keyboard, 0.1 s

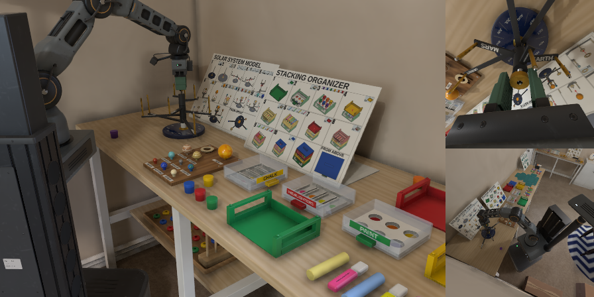R -167 336 1511, 0 100 0, -4 0 100, 28. Base. Camera 1285, -1 37 93, 100 2 0

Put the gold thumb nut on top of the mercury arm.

> f1 x4
